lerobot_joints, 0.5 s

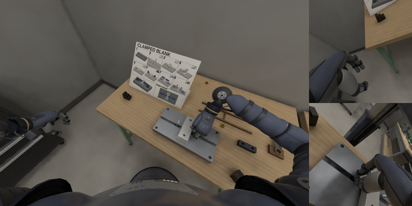R joints 33 56 -47 113 100 -96 -104, 331 -221 57, 4 13 -99, -86 51 3, 0, tips 15 39 124, 24 50 125, 6 55 125, -10 42 57, -21 42 52. L joints 90 113 -110 129 68 -38 14, 350 430 111, 0 0 -100, -99 17 0, 32, tips 15 -24 124, 24 -71 125, 6 -71 125, -10 -40 66, -21 -39 59. Torso joints 760. Base. Camera 124 -1 602, 59 -1 -80, -1 -100 0
{"right_j1.pos": 32.7, "right_j2.pos": 56.1, "right_j3.pos": -46.9, "right_j4.pos": 112.9, "right_j5.pos": 100.3, "right_j6.pos": -95.9, "right_j7.pos": -104.0, "right_grip.pos": 0, "right_thumb_x.pos": 14.6, "right_thumb_y.pos": 38.6, "right_thumb_z.pos": 124.3, "right_index_x.pos": 24.1, "right_index_y.pos": 50.2, "right_index_z.pos": 125.2, "right_middle_x.pos": 5.6, "right_middle_y.pos": 54.7, "right_middle_z.pos": 125.4, "right_ring_x.pos": -9.8, "right_ring_y.pos": 42.0, "right_ring_z.pos": 57.2, "right_little_x.pos": -21.2, "right_little_y.pos": 41.5, "right_little_z.pos": 52.0, "left_j1.pos": 90.2, "left_j2.pos": 112.7, "left_j3.pos": -110.3, "left_j4.pos": 129.2, "left_j5.pos": 68.2, "left_j6.pos": -38.1, "left_j7.pos": 13.8, "left_grip.pos": 33, "left_thumb_x.pos": 15.0, "left_thumb_y.pos": -23.6, "left_thumb_z.pos": 123.9, "left_index_x.pos": 24.1, "left_index_y.pos": -70.7, "left_index_z.pos": 125.0, "left_middle_x.pos": 6.3, "left_middle_y.pos": -70.6, "left_middle_z.pos": 124.7, "left_ring_x.pos": -9.6, "left_ring_y.pos": -39.8, "left_ring_z.pos": 65.7, "left_little_x.pos": -21.0, "left_little_y.pos": -38.5, "left_little_z.pos": 59.4, "t1.pos": 759.9, "forward.pos": 0.0, "left.pos": 0.0, "turn_left.pos": 0.0}

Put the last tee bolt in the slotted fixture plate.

{"right_j1.pos": 32.7, "right_j2.pos": 56.1, "right_j3.pos": -46.8, "right_j4.pos": 112.9, "right_j5.pos": 100.4, "right_j6.pos": -95.9, "right_j7.pos": -104.0, "right_grip.pos": 8, "right_thumb_x.pos": 14.6, "right_thumb_y.pos": 33.8, "right_thumb_z.pos": 124.5, "right_index_x.pos": 25.1, "right_index_y.pos": 57.2, "right_index_z.pos": 126.4, "right_middle_x.pos": 5.6, "right_middle_y.pos": 59.3, "right_middle_z.pos": 125.8, "right_ring_x.pos": -9.9, "right_ring_y.pos": 42.1, "right_ring_z.pos": 56.9, "right_little_x.pos": -20.8, "right_little_y.pos": 41.6, "right_little_z.pos": 52.0, "left_j1.pos": 90.2, "left_j2.pos": 112.7, "left_j3.pos": -110.3, "left_j4.pos": 129.2, "left_j5.pos": 68.2, "left_j6.pos": -38.1, "left_j7.pos": 13.7, "left_grip.pos": 33, "left_thumb_x.pos": 15.2, "left_thumb_y.pos": -24.0, "left_thumb_z.pos": 123.9, "left_index_x.pos": 24.5, "left_index_y.pos": -70.2, "left_index_z.pos": 125.5, "left_middle_x.pos": 6.1, "left_middle_y.pos": -71.0, "left_middle_z.pos": 124.7, "left_ring_x.pos": -9.6, "left_ring_y.pos": -39.7, "left_ring_z.pos": 65.5, "left_little_x.pos": -20.7, "left_little_y.pos": -38.7, "left_little_z.pos": 58.7, "t1.pos": 759.9, "forward.pos": 0.0, "left.pos": 0.0, "turn_left.pos": 0.0}
